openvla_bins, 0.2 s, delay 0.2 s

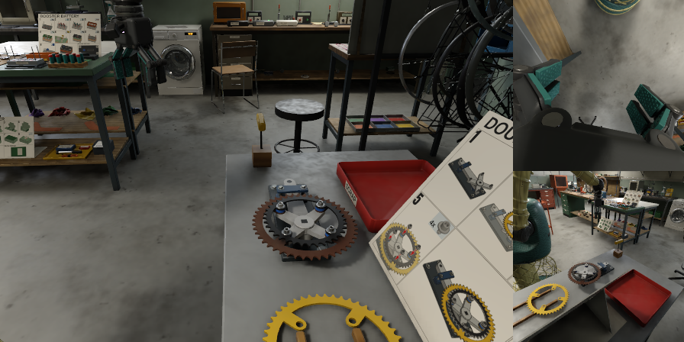R -295 -230 843, 0 87 48, -84 -26 47, 112. Base. Camera 1312, 0 -87 -48

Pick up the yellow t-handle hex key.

168 129 125 128 154 143 255 128 128 128
